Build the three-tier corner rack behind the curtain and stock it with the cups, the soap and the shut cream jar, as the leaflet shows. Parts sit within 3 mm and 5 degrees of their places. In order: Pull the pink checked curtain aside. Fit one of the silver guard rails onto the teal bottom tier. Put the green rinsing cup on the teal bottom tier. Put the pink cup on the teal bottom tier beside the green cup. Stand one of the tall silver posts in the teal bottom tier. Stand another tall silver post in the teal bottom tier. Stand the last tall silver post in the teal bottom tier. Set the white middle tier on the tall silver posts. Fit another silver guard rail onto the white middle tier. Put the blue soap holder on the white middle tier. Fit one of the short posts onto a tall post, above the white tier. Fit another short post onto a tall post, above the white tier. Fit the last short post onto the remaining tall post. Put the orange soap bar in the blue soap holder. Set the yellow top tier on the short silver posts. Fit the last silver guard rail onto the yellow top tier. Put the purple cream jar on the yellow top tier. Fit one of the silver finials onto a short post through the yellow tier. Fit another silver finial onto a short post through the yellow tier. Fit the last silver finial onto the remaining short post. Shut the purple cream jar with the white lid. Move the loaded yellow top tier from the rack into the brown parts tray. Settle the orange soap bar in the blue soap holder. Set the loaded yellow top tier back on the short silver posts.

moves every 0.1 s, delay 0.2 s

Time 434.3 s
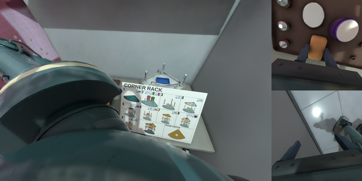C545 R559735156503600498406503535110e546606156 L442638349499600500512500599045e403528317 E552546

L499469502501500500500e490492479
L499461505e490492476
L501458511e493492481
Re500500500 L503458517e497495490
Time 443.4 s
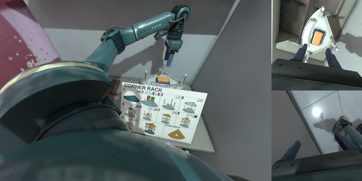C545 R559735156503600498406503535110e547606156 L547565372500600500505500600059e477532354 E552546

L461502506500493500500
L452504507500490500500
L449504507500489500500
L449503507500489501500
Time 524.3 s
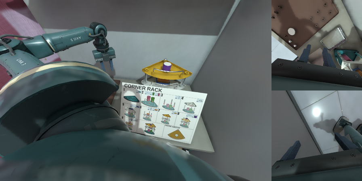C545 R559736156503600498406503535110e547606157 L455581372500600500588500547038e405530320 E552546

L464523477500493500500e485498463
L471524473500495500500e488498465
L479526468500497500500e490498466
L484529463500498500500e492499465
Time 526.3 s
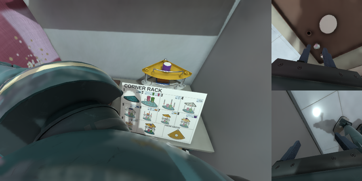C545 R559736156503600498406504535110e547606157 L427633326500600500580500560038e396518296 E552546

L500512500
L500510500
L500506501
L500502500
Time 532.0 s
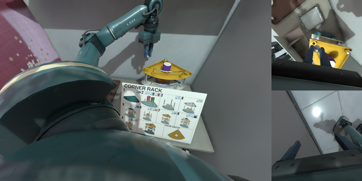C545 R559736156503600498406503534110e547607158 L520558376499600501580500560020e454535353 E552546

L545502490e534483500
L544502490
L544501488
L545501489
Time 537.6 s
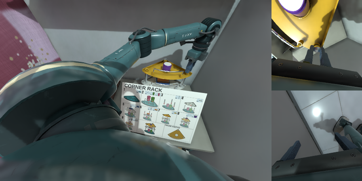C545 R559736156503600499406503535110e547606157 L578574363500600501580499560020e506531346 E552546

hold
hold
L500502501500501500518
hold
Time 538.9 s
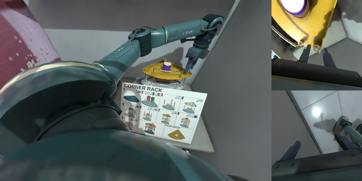C545 R559735156503600498406503535110e547606157 L577570363500600501580500560038e505529345 E552546

L460487509
L451497511
L449500510
L449501509
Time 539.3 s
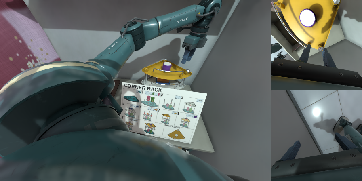C545 R559736156503600498406503535110e547606157 L567559365500600500580500560038e496525349 E552546

L449501508
L450501509
L451500510
L451500510
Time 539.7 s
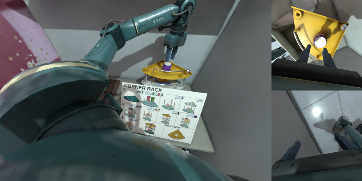C545 R559735156503600498406503535110e547606157 L545559369500600501580500560038e475527354 E552546

L450501510
L448504509
L447506508
L447507507
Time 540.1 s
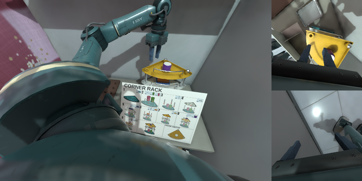C545 R559735156503600498406503535110e547606157 L524560373500600500580500560038e456530354 E552546

L448508506
L449510506
L449511505
L449514501
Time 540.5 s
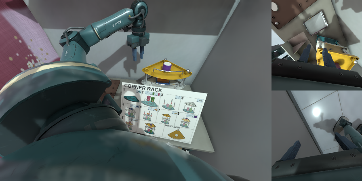C545 R559735156503600498406503535110e547606157 L502563376500600500580500560038e437532348 E552546

L450516497
L453519491e464505470
L455521486500501501500e466506467
L456523483500502501500e467506464
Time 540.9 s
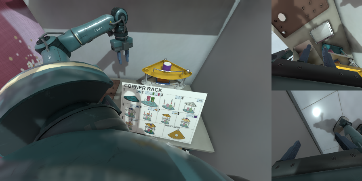C545 R559735156503600498406503535110e547606157 L480568377500600500580500560038e420534337 E552546

Re502500503 L456523483500502500500e469504461
L457524482e472504460
L457524481500501500500e476503459
L458524481500502500500e479503459
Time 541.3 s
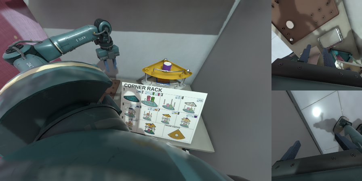C545 R559735156503600498406503534110e547606156 L461578371499600501581500559038e406536322 E552546

L461524480e483503460
L472527475e487503464
L485529469e490502466
L495530463500499501500e492502468
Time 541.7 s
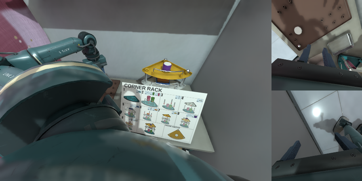C545 R559735156503600498406503535110e547606157 L443588363500600501582500557038e396538305 E552546

L500531460500498501500e494502469
L502532458500498500500e495502469
Re502500502 L502533457499498499500e496493472
L502533458499498500500e498477481
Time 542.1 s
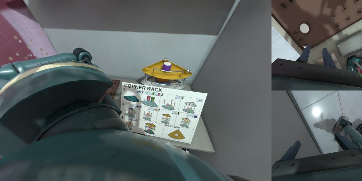C545 R559735156503600498406503535110e547606156 L440601348499600501581500558038e393539291 E552546

L502534461500498500500e500467494
L501540468e503470512
L499543477e505480527
L499538486e505491531
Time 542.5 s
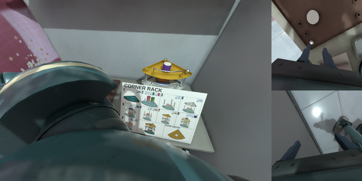C545 R559736156503600498406503535110e547606157 L440616330499600501580500560038e392531283 E552546

L499528493e505498526
L500514497e503500515
L499505499
hold
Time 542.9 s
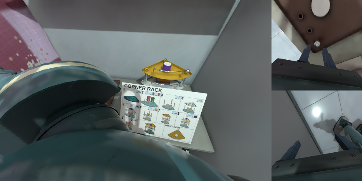C545 R559736156503600498406503535110e547606157 L440631323499600501580500561038e394526294 E552546

L500500500
hold
hold
L499504502
L498509505
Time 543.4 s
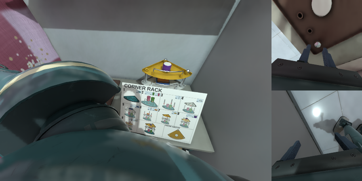C545 R559736156503600498406503535110e547606157 L440633323499600501580500561038e394526295 E552546

L497512506
L498512505
L499507502
hold
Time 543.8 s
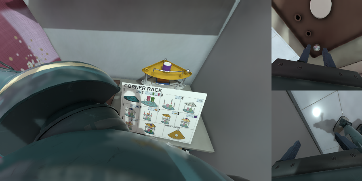C545 R559736156503600498406503535110e547606157 L439636325499600500580500561038e394528297 E552546

L499500500
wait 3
L500500500500500500462
hold
hold
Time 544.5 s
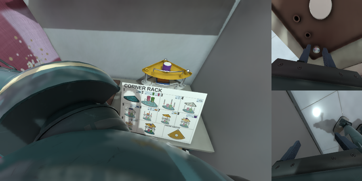C545 R559736156503600498406503535110e547606157 L439638325499600501580500561038e395529299 E552546

hold
hold
hold
hold
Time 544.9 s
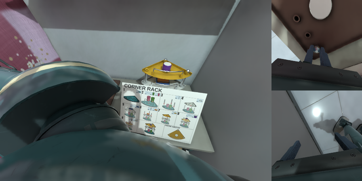C545 R559736156503600498406503535110e547606157 L439638325499600501580500561020e395529299 E552546

hold
L500490499
L500479501e498488487
L499470509e499484486
L498466519e500483490
L496469529e502487498
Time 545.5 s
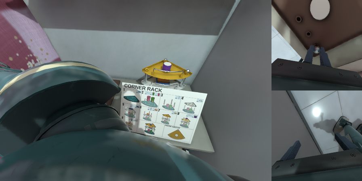C545 R559736156503600498406503535110e547606157 L439632326499600501580500561020e394526296 E552546

L495473536e502494504
L495476541e502499509
L495477542e503502512
Re500500501 L496477542e503503515
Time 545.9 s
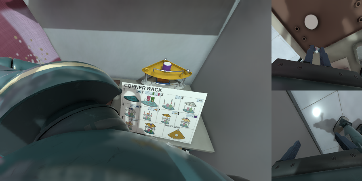C545 R559735156503600498406503535110e547606156 L437619338499600500580500561020e395521295 E552546

L500477540e504504517
L509479537e506506522
L520482534e509508528
L530484531e512508532
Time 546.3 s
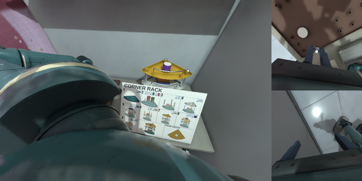C545 R559736156503600498406503535110e547606157 L437609356500600500580500561020e396522301 E552546

L536486528e515509534
L538486526e517510534
L537485526e519511533
L536483526
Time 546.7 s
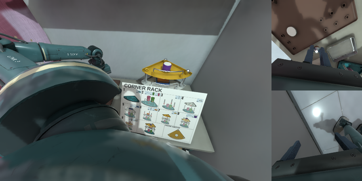C545 R559736156503600498406503535110e547606157 L450602368499600500580500561020e401525314 E552546

L535482525
L529486520
L521491514
L511496508
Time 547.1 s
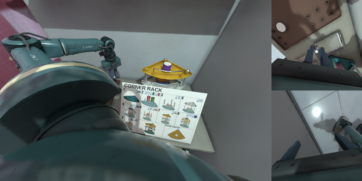C545 R559735156503600498406503535110e547606157 L465595379499600500580500561020e410530327 E552546

hold
hold
hold
hold
L506494498
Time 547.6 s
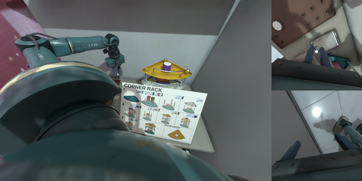C545 R559735156503600498406503535110e547606157 L469593382499600501580500561020e414531332 E552546

L514487497
L523479496
L529473495
L531470494
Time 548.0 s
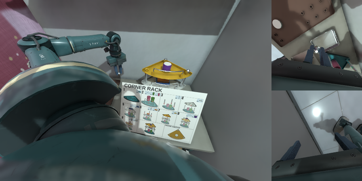C545 R559735156503600498406503535110e547606157 L473590381499600501580500561020e415531333 E552546

L532469494
L532470494
L533471493
L533472493
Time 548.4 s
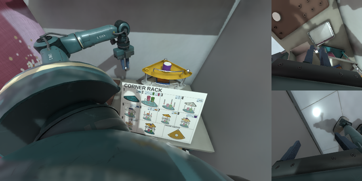C545 R559735156503600498406503535110e547606157 L486577378499600501580500561020e422533339 E552546

L534474492
L536480492
L539486493e534497515
L541494494
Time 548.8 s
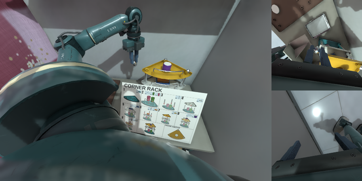C545 R559735156503600498406503535110e547606157 L500566375499600501580500561020e434535346 E552546

L538500495
L525510497
L511515499
L502511499
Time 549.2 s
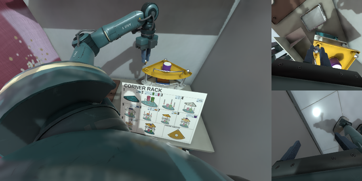C545 R559736156503600498406503535110e547606157 L516564373499600500580501561020e448535352 E552546

L500504500
hold
hold
hold
L499504499
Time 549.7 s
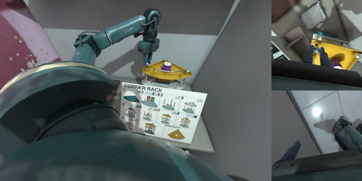C545 R559736156503600498406503535110e547606157 L518568373499600501580500561020e449536352 E552546

L499508498
L500507498
hold
hold
hold
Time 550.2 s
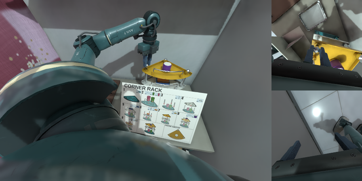C545 R559736156503600498406503535110e547606157 L517570372499600501580500561020e449536352 E552546

L500500501
L502500502
hold
L502502501
L501503500
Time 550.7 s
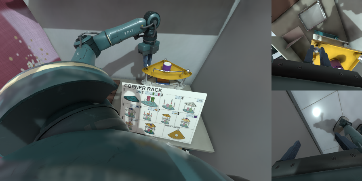C545 R559736156503600498406503535110e547606157 L518570372499600500580500561020e449537352 E552546

hold
L500502500
L500503500
L500503500
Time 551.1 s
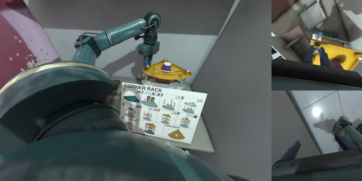C545 R559736156503600498406503535110e547606157 L518571372499600501580500561020e449537352 E552546

L500503500
L500503501
L500504501
L500505501
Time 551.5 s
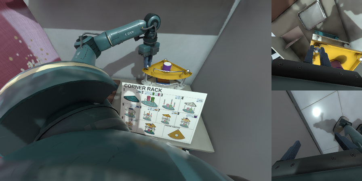C545 R559736156503600498406503535110e547606157 L518572373499600501580500561020e449537352 E552546

L500506500
L500507500
L500509500
L500510500
L501507501
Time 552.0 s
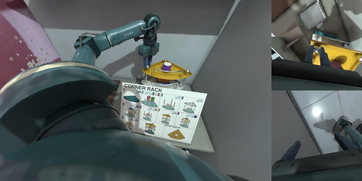C545 R559736156503600498406503535110e547606157 L518572373500600501580500561020e449537353 E552546

L501505501
L501506501
L501507501
L501508501
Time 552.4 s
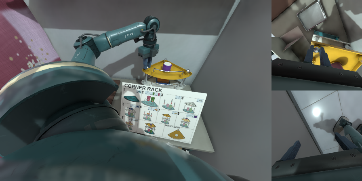C545 R559736156503600498406503535110e547606157 L518574373500600501580500561020e449538352 E552546

L501509501
L501510502
L501511502
L501513501
hold
L501502502
hold
